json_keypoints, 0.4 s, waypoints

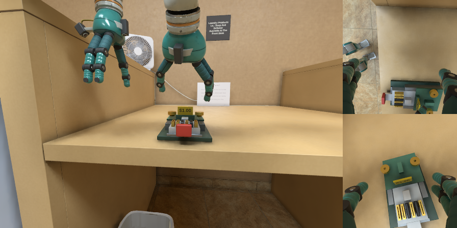R 528 -179 977, 60 -29 -74, -56 -82 -13, 108, tips 0 -63 147, 12 62 148, -12 62 148. L 561 -4 1001, 0 0 -100, 90 -43 0, 126, tips 0 75 145, 12 -74 147, -12 -74 147. Head -18 8. Camera 183 -29 965, 94 -31 -14, -31 -95 0
{"right": {"points": [455.5, -144.1, 1065.8, 563.5, -126.3, 985.1, 492.2, -231.2, 968.1], "thumb": [0.0, -63.2, 146.8], "index": [11.5, 61.8, 147.8], "middle": [-11.5, 61.8, 147.8]}, "left": {"points": [561.3, -3.3, 1121.1, 627.0, -34.8, 1001.0, 494.8, 27.5, 1001.3], "thumb": [0.0, 75.1, 145.4], "index": [11.5, -74.1, 146.5], "middle": [-11.5, -74.1, 146.5]}, "head": [-0.319, 0.141]}

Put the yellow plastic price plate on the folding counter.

{"right": {"points": [466.9, -151.7, 1042.5, 567.5, -144.6, 960.3, 511.6, -227.2, 946.5], "thumb": [0.0, -51.6, 145.5], "index": [11.5, 44.1, 146.5], "middle": [-11.5, 44.1, 146.5]}, "left": {"points": [561.5, -3.1, 1121.3, 627.2, -34.6, 1001.2, 495.1, 27.7, 1001.4]}}
